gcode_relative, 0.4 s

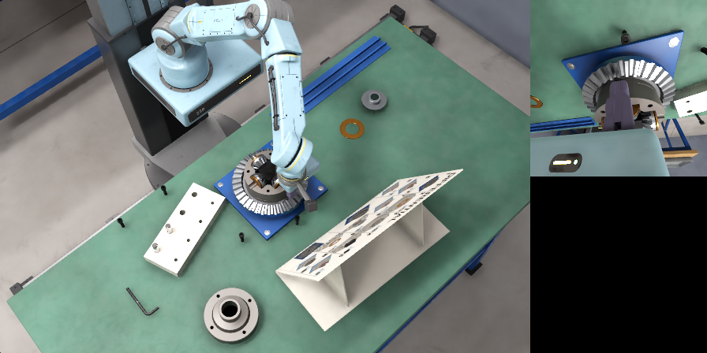R 645 -90 94, 0 0 -100, -1 -100 0, 0. Base. Camera 1176 -578 1453, -39 30 -87, 66 75 -4

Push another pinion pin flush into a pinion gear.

G91 G1 X-3.4 Y-0.4 Z-0.2 A0.0 B0.0 C0.0 S0.1
